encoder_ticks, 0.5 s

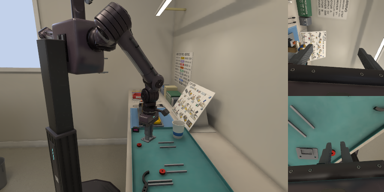R joints 77 124 -126 122 -45 -16 -22, 126 -467 958, 0 0 -100, -98 -18 0, 21. L joints 29 107 -81 121 46 34 -12, 429 303 1241, 71 -71 0, 0 0 100, 110. Torso joints 916. Base. Camera -413 -919 1349, 72 65 -26, 67 -74 2
2922,3457,614,3434,1539,1863,1799,21,2375,3260,1122,3423,2567,2432,1912,110,916,0,0,2048

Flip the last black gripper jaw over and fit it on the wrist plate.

2979,3568,524,3304,1584,1933,2016,21,2374,3257,1121,3421,2567,2432,1910,110,917,0,0,2048
